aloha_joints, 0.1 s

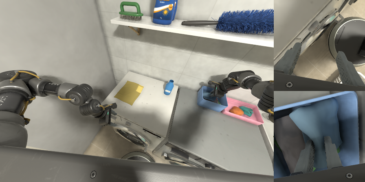R joints 79 44 -108 41 -49 6 24, 664 -588 389, 32 -11 -94, 89 -31 34, 20. L joints 78 45 -105 138 -56 -30 92, 357 174 425, 14 -35 -92, -98 -20 -7, 64. Torso joints 864. Base. Head 5 50. Camera 127 7 1006, 64 6 -77, 9 -100 0
[1.365, 0.788, -1.838, 2.403, -0.978, -0.522, 1.598, 0.58, 1.387, 0.761, -1.882, 0.708, -0.850, 0.104, 0.410, 0.18, 0.864, 0.000, 0.000, 0.000, 0.089, 0.871]

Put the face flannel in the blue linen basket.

[1.365, 0.787, -1.838, 2.404, -0.979, -0.522, 1.600, 0.58, 1.387, 0.767, -1.879, 0.722, -0.851, 0.096, 0.414, 0.26, 0.864, 0.000, 0.000, 0.000, 0.089, 0.871]
